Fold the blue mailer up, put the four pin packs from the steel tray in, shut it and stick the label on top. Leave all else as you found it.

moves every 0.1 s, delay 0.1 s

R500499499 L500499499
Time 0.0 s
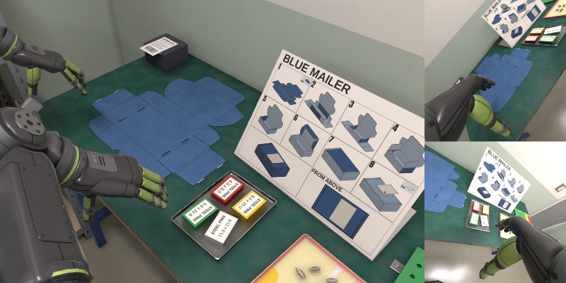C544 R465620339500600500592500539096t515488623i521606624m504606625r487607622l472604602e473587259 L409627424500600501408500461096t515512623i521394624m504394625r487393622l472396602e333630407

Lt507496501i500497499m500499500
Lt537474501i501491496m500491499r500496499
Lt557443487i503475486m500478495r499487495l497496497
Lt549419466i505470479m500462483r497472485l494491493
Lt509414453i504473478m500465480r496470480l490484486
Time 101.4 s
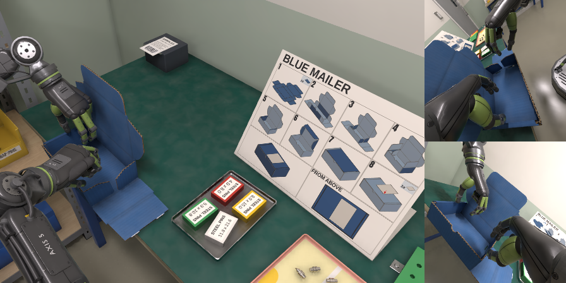C544 R434649379516591538539459582030t515525625i524569625m506569625r490540566l479539559e459647285 L416655419499600500412499548057t515488624i524418625m506415625r490460562l478461556e338618389

R542519475498510500500t500488500i500512500m500511500e516490463 L507532491500484499500t500507500r500500502l501500502
R539520479498509500500m500508500e514489467 L503533495500485500500m500499500r500500502
R524513487498506500500 L500528497500491500500l500500501
R508503495 L500519499
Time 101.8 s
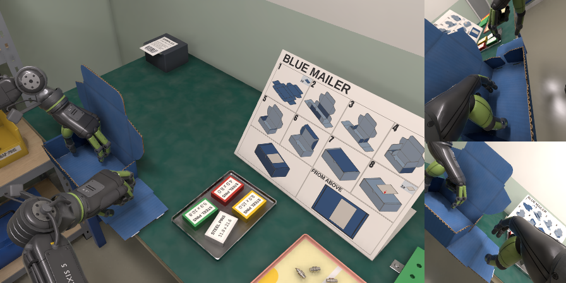C544 R452657368520593532551462577051t515514625i524580626m506580625r490540566l479539559e466643269 L420668415499600500403499526071t515496624i524410626m506410625r490460565l479461559e335628384

L499516500
R499500500500500500500 L497520500i500499500
L496522500m499497501
Li500497500
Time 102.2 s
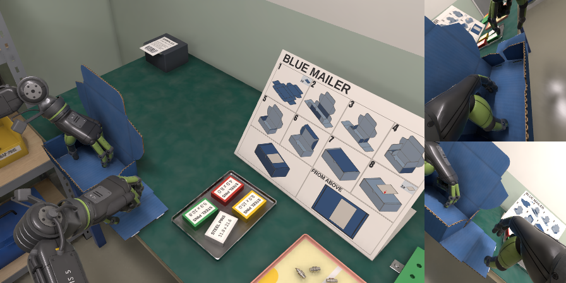C544 R454658366521593531553462576056t515511625i524582625m506582625r490540566l479539559e467642267 L421671414502600500403501523071t515498624i524412626m507413625r490460566l479461559e336629383

Lm499495501
Lt500497501i500496500
R500500503 Lm500494501
Li499495500
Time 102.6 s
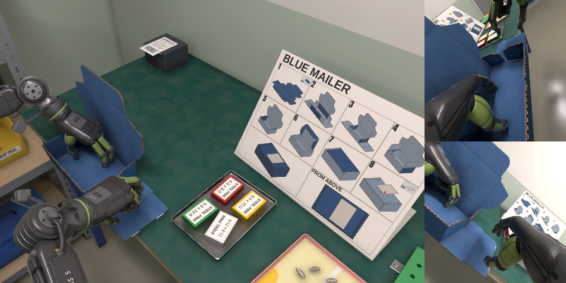C544 R454658366521593531553462576056t515511625i524582625m506582625r490540566l479539559e467643267 L421671414501600500403501524071t515498624i524412626m506412625r490460566l479461559e336629383

R497505499501500499500 Li499495499m500494501
R491512493504499497500 Lt500497500m500493501
R487519488507498495500 Li499494499
R487524484508497495500
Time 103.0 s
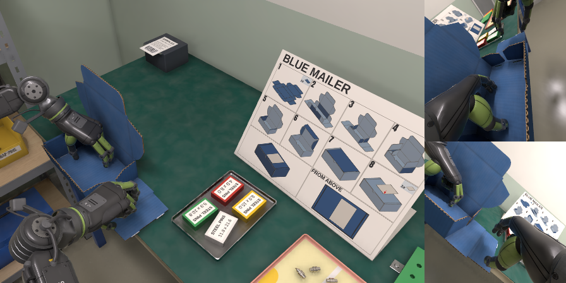C544 R451661364524591535551457575056t515511625i524582625m506582625r490540566l479539559e465644265 L421671414501600501403501524073t515498624i523408625m507412624r490460566l479461559e336629383

R492526487508497495500 Lt500495501i500498500m499492502
R501526495508496495500 Li501501501m499491503
R510519506506495496500 Lt500495501i501503501
R518508517502495498500e512492505 Lt500495501i500504501
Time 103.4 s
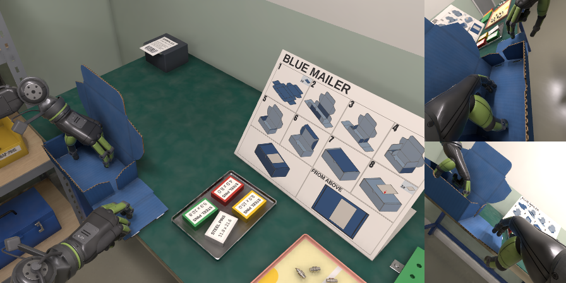C544 R449672360528584547543445572056t515511625i524582625m506582625r490540566l479539559e462644253 L421671414501600501403501523074t515498624i523406625m506412624r490460566l479461559e336629383

R518493520499495501500e519487511 Li500504500m499490502
R511481512497493502500e523481506 Lt500494501m499489502
R502471506495490502500e526476505 Lt500494500i500503500
R495465508493488503500e528474511 Lm499488502
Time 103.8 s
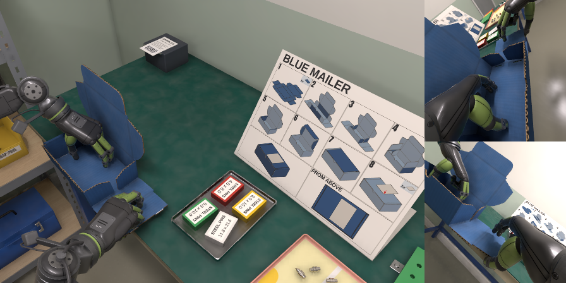C544 R454667365523584549536446576058t516510625i524582625m506582625r490540566l479539559e469638255 L421671414501600501403501524072t515498625i524410625m506412625r490460566l479461559e336629383

R489462515491486503500t499502500 Lt500493500m499488502
R485462522491484503500 Lm499487502
R484468524491485503500t499503499
R486478523492488502500 Lm499487502
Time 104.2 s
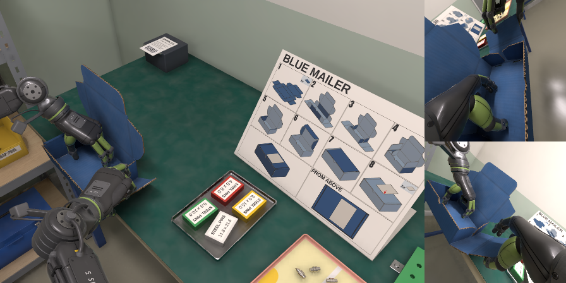C544 R449652371510590542521457588058t516509625i524582625m506582625r490540566l479539559e479629264 L421671414502600501403501523072t515497624i524410625m506411625r490460566l479461559e336629383

R488486523493490501500t499504500 Lm499487502
R489490522494491501500
R487491526493490501500 Lt499493501m499486502
R483493534492488501500
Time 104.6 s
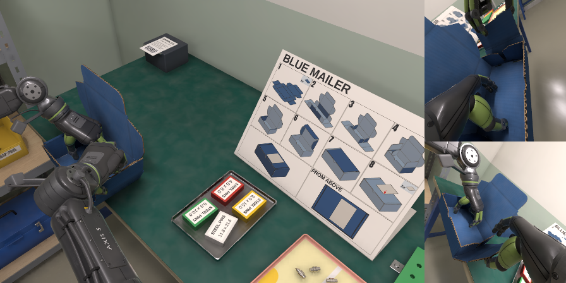C544 R443646380503594533508467594056t514511624i524582625m506582625r490540566l479539559e482626277 L421671414502600501403501524072t515497624i524410625m506411625r490460566l479461559e336629383

R479496538493489501500
R477501535496492500500 Li500499500m499486501
R479509528499496500500t501502500 L497522500499500502500
R482520522e486510518 Lm499485501
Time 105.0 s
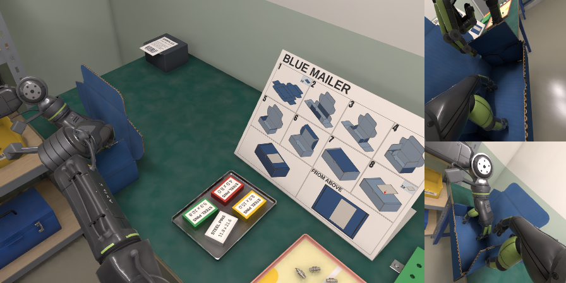C544 R434645393499597525495475597057t513510624i524582625m506582625r490540566l479539559e478625295 L421671414501600501403501523071t515497624i524411626m507410625r490460566l479461559e336629383

R491515512
R505495499t504505500 Li500499500
R517484486
R525488476t503503500 L497522499i500499500
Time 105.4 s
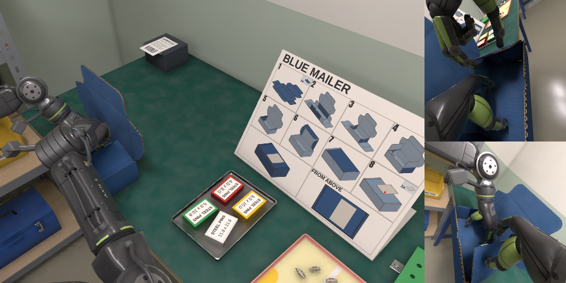C544 R432646395499597526495474596055t515512624i524582625m506582625r490540566l479539559e476626300 L421671415501600501403501523072t516496624i524410625m507409625r490460566l479461559e336629383

R529495472500502500500
R531496471500503500500
R526490477499505501500t501500500
R517479486498509501500t499498500 Lt498494501m499489502
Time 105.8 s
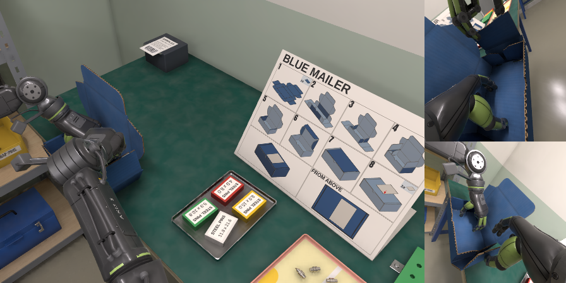C544 R444643383500596526498474596053t516514624i524582625m506582625r490540566l479539559e483621285 L421671415501600502403501523073t516497624i524410626m506408625r490460566l479461559e335629383

R509476490498514500500t499494500i500503500m500503500
R506482486499517499500
R505491481500518499500t499493500i500506500m500506500 Lt499496500m499493501
R504497478501518500500 Lt499494500i500503500m500501500r500500499l500499499
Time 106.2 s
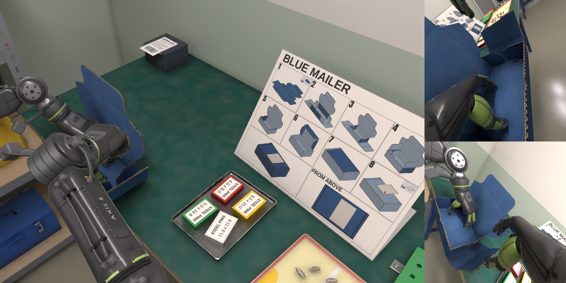C544 R448634375506597525521474594063t515508624i524586626m506586625r490540566l479539559e485618282 L421671414502600502403501523073t515497625i524409626m506408626r490460566l479461559e335629383

R504503478501518500500t500494500i500506500m500507500 Lt500488500i500506500m500506500r500500497l500500498
R503508478501518499500 Lt500483500i499508500m500507500l501500497
R502513480500518499500t500494500i500506500m500506500e494510499 Lt500485500i500505500r500500497l501499497
R500517482500518499500t500495500e492513501 Lt500488500i500503500m500504500r500500497l501499497
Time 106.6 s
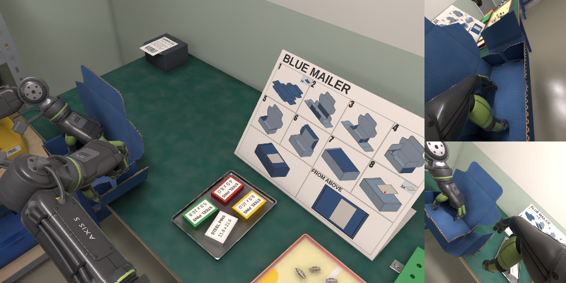C544 R450636364513596525545472585077t515501624i524593626m506593625r490540566l479539559e484622280 L422671414501600501403501523073t515499624i524411625m506411625r490460563l479461556e336629383

R500520486501518499500t500493500i500506500m500506500e489518503 Lt500490500i500502500m500502500r500500497
R499523489501518499500e486521505 Lt500492501i500501501m500501501l500500498
R499525492500518499500t500494500i500506500m500506500 Lt500493501i500500501r500499499l500499499
R499526496500518499500 Lt500494501m500501501l500500501
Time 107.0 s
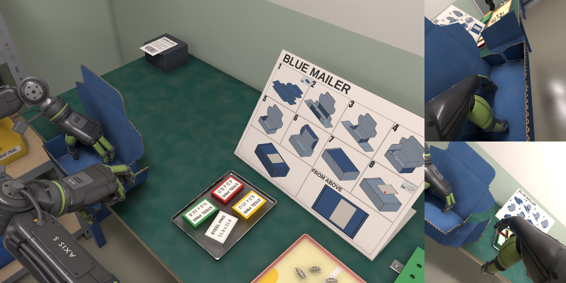C544 R450644359519595523563470572090t515494624i524599626m506599625r490540566l479539559e480628280 L422671414502600501403501523073t515499624i524411625m506411625r490460560l479460554e336629383

R498521500501514499500 Lr500499502
R499511501 Lt500495501i500499500m500500501l500501502
R500503502 Lr500500503l500500502
R501500502499500500500 Lt500496500l500500502
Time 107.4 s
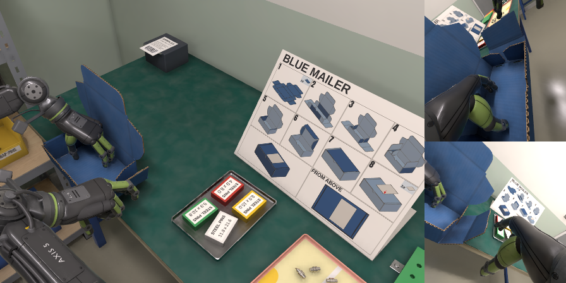C544 R450651357524595521573469560096t515491624i524603625m507602625r490540566l479539559e474635283 L422671414502600501403501523073t516499624i524411625m506411625r491459561l479460556e336629383

hold
Lr499501501
Ll500500501
hold
R501501503 Lr500500501
R501501504
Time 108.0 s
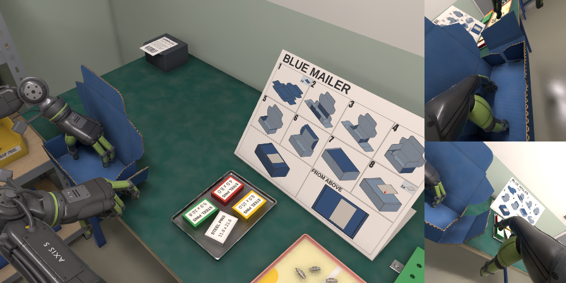C544 R450651357524595520573469560096t515491624i524603625m507602625r490540566l479539559e474635283 L422671414502600501403502523074t516499624i524411625m506411625r490460564l478460558e336629383

hold
hold
R499503503501501499500t500501500m500499500
R496513511504504495500t500506500i500490500m500495500
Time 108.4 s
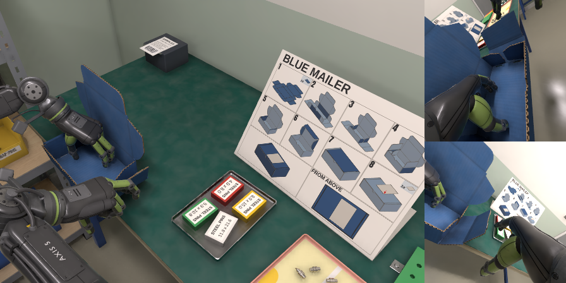C544 R450651358524595520573469560096t515491624i524603625m507602625r490540566l479539559e474635283 L422671414502600501403502523074t516499624i524411625m506411625r490460564l478460558e336629383

R491521520507506491500i500497500
R480514528508504489500t500505500i500498499m500495500
R471501533507501490500m500499500e461525528
R470496533504500494500t500507501i500496500m500497500r500500499l500501499e456526524
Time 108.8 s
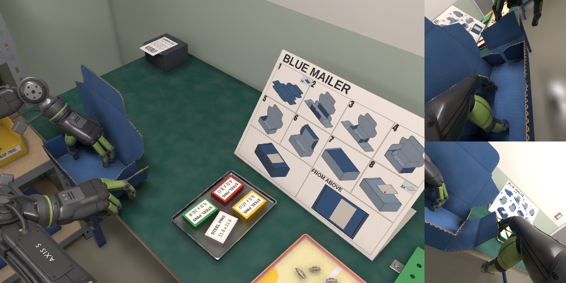C544 R446657365535590527573456553085t515497624i524598626m506597625r490540566l479539559e466641290 L422671414502600501403501523074t516499624i524411625m506411625r490460564l478460558e336629383

R474498529t500513501i500493501m500494500r500500497l501501498e459521518
R480500524t500499500i500498500m500499500r500501500l500500501e465515513
R484503520t500497499m500499500r500500501e471511509
R488504516t500494499i500499500m500501500e480506508
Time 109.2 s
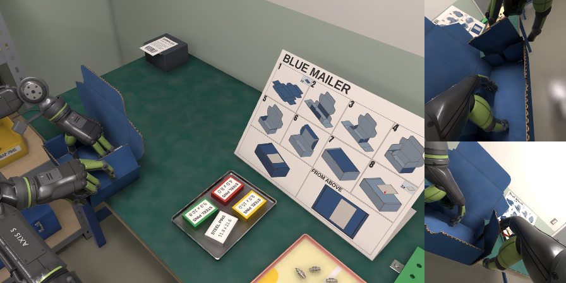C544 R434655377540587530570450551072t515506625i523594626m506592625r490540564l479539558e449650299 L422671414502600501403501523074t516499624i524411625m506410625r490460564l478460558e336629383

R492503514t500503500i501494500m500495500
R496501512
R499500510t500504500i501495500
R500500506t500504500i500498500l501500499
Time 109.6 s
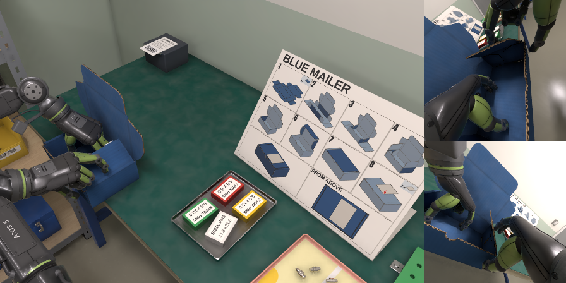C544 R430656383540587530570450551071t515504625i523590625m506589625r490540566l478539560e442651303 L422671414502600501403501523074t516499624i524411625m506410625r490460564l478460558e336629383

Rt500510500i500496501m500496500r500501498l501501498
Rt499500500i501499500m500499500r500501500l501500500
Rt500499500i501498500r500500501l500500501
Rt500498500m500502500
